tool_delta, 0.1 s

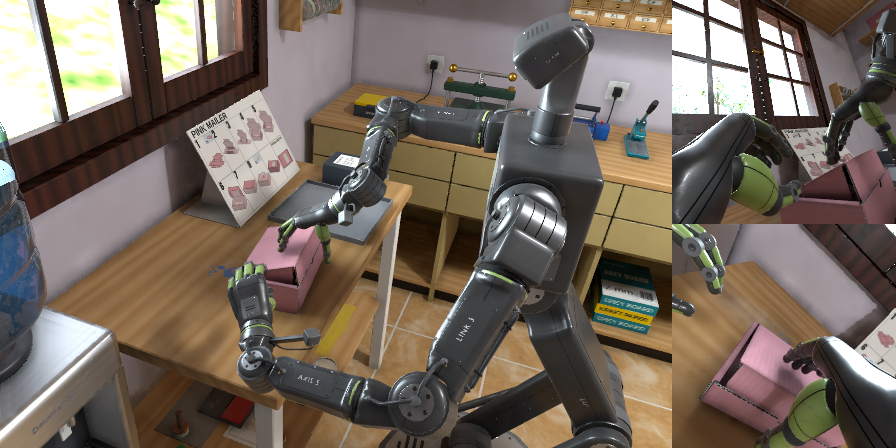R -37 701 1030, -12 99 2, -96 -12 23, 93, tips 15 -8 124, 21 101 125, 4 100 125, -13 101 122, -27 99 105. L -112 687 896, 5 37 93, 37 86 -36, 28, tips 15 -25 124, 21 -68 125, 4 -68 125, -13 -69 122, -28 -71 109. Base. Camera 1644, 3 52 86, 100 -5 0

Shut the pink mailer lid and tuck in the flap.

R500486505501500500501t500501500i500500500m501501500r500499500l500501499 L499501501500500500499t500500500i500500500m500501500r500500500l500500500 B500500500
